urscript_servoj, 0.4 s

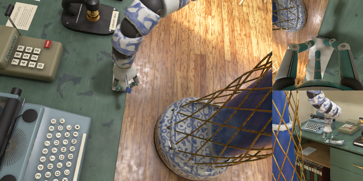R joints -61 2 28 18 61 -30 58, 560 26 803, -12 3 -99, 96 -23 -13, 32, tips 0 -19 147, 22 15 147, -23 14 147. Torso joints 819. Camera 575 457 1664, -6 -43 -90, -99 -11 12
servoj([-1.0565, 0.0393, 0.4835, 0.3108, 1.0649, -0.5228, 1.0186])
rq_move(197)
set_thumb([0.000, -0.019, 0.147])
set_index([0.022, 0.015, 0.147])
set_middle([-0.023, 0.014, 0.147])
set_torso([0.819])

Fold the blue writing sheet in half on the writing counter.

servoj([-1.0059, 0.0423, 0.4966, 0.3319, 1.0980, -0.5453, 1.0409])
set_thumb([0.000, -0.020, 0.146])
